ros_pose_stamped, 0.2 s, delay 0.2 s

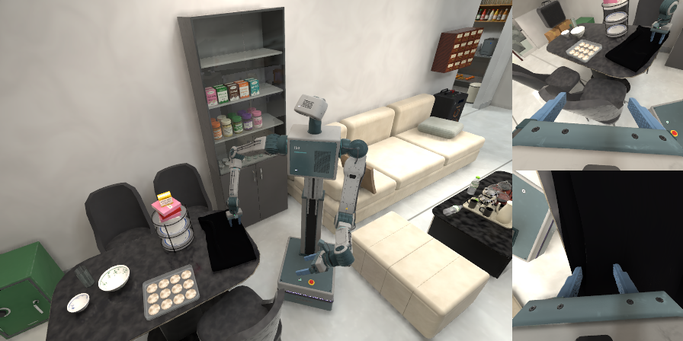R 182 -538 779, 3 -4 -100, 61 -79 5, 55. L 665 27 1099, 1 -83 -56, -94 19 -29, 110. Camera 1448 114 2162, -79 -28 -55, -28 96 -8
right_pose: {position: {x: 0.1815, y: -0.5384, z: 0.7788}, orientation: {x: 0.947, y: 0.320, z: 0.007, w: 0.024}}
right_gripper: {position: 0.0550}
left_pose: {position: {x: 0.6649, y: 0.0271, z: 1.0991}, orientation: {x: 0.507, y: -0.724, z: 0.384, w: 0.266}}
left_gripper: {position: 0.1100}

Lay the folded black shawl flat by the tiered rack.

right_pose: {position: {x: 0.1820, y: -0.5390, z: 0.7766}, orientation: {x: 0.947, y: 0.320, z: 0.005, w: 0.027}}
right_gripper: {position: 0.0500}
left_pose: {position: {x: 0.6649, y: 0.0270, z: 1.0992}, orientation: {x: 0.507, y: -0.724, z: 0.385, w: 0.265}}
